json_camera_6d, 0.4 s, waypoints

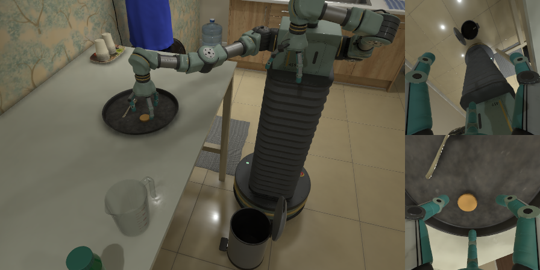R -246 -112 1266, -3 76 65, 100 5 -2, 97, tips 0 -57 147, 49 28 146, -49 28 147. L 339 -260 1127, 0 74 67, -96 -19 21, 142, tips 0 82 147, 71 -41 147, -71 -41 147. Camera 1894, 0 -74 -67
{"right": {"position": [-0.246, -0.112, 1.266], "rotation": [0.049, -0.643, 0.764, 0.998, 0.052, -0.020], "gripper": 0.097, "thumb": [0.000, -0.057, 0.147], "index": [0.049, 0.028, 0.146], "middle": [-0.049, 0.028, 0.147]}, "left": {"position": [0.339, -0.260, 1.127], "rotation": [-0.284, 0.647, -0.707, -0.959, -0.188, 0.213], "gripper": 0.142, "thumb": [0.000, 0.082, 0.147], "index": [0.071, -0.041, 0.147], "middle": [-0.071, -0.041, 0.147]}}

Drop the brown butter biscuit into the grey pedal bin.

{"right": {"position": [-0.244, -0.115, 1.270], "rotation": [-0.428, -0.601, 0.675, 0.904, -0.282, 0.321], "gripper": 0.098, "thumb": [0.000, -0.057, 0.147], "index": [0.049, 0.028, 0.146], "middle": [-0.049, 0.028, 0.147]}, "left": {"position": [0.339, -0.260, 1.127], "rotation": [-0.284, 0.646, -0.708, -0.959, -0.189, 0.212], "gripper": 0.142, "thumb": [0.000, 0.082, 0.147], "index": [0.071, -0.041, 0.147], "middle": [-0.071, -0.041, 0.147]}}
